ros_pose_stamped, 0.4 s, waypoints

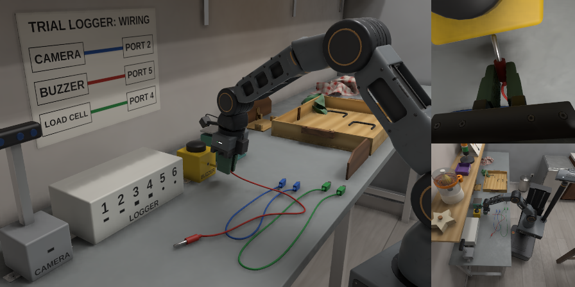R 153 -528 52, 5 -13 -99, -95 -32 0, 12. Base. Camera 753 266 481, -54 -77 -34, -81 58 0
pose: {position: {x: 0.1533, y: -0.5275, z: 0.0516}, orientation: {x: 0.811, y: -0.580, z: 0.058, w: 0.041}}
gripper: {position: 0.0124}
base: {forward: 0.0000, left: 0.0000, turn_left: 0.000}

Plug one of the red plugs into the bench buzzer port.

pose: {position: {x: 0.1551, y: -0.5344, z: 0.0525}, orientation: {x: 0.811, y: -0.580, z: 0.058, w: 0.041}}
gripper: {position: 0.0003}
base: {forward: 0.0001, left: 0.0000, turn_left: 0.000}
